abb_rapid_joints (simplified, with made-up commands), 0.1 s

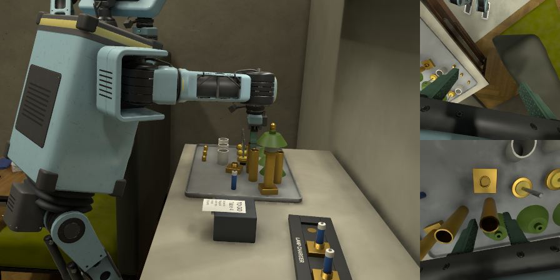R joints 105 24 -98 73 -90 81 -88, 574 -147 932, 0 0 -100, 67 74 0, 47. L joints 3 139 37 119 138 -79 47, 353 249 1213, 0 0 -100, 0 100 0, 110. Torso joints 471. Base. Camera -516 -1195 1382, 62 73 -28, 77 -64 4
T_ROB_R: MoveAbsJ [104.9,23.7,-97.7,73.3,-90.2,80.5,-88.1], v10, fine, tool0;
T_ROB_R: g_MoveTo 47.5;
T_ROB_L: MoveAbsJ [3.3,138.9,36.9,118.8,137.7,-78.8,46.7], v10, fine, tool0;
T_ROB_L: g_MoveTo 110.0;
Set_torso [471.0];
Set_base [0.0,0.0,0.0];

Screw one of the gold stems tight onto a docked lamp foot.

T_ROB_R: MoveAbsJ [104.3,23.7,-97.9,73.4,-90.5,80.0,-88.0], v40, fine, tool0;
Set_base [0.0,0.2,0.0];
